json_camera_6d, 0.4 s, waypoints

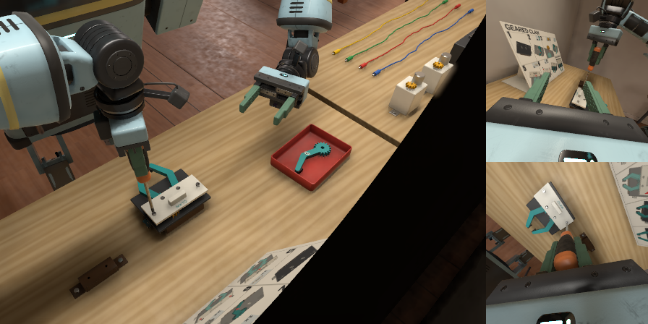R -180 -1 646, -2 68 73, 34 70 -63, 29. L 36 -101 757, -48 64 -60, -88 -36 31, 66. Base. Camera 688, 2 -68 -74
{"right": {"position": [-0.180, -0.001, 0.646], "rotation": [0.941, -0.239, 0.241, 0.339, 0.695, -0.634], "gripper": 0.029}, "left": {"position": [0.036, -0.101, 0.757], "rotation": [0.021, -0.676, -0.737, -0.879, -0.363, 0.309], "gripper": 0.066}, "base": [0.000, 0.000, 0.000]}

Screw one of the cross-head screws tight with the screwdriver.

{"right": {"position": [-0.180, 0.000, 0.646], "rotation": [0.365, -0.678, 0.638, 0.931, 0.281, -0.234], "gripper": 0.000}, "left": {"position": [0.036, -0.101, 0.757], "rotation": [0.021, -0.676, -0.737, -0.879, -0.363, 0.309], "gripper": 0.066}, "base": [0.000, 0.000, 0.000]}
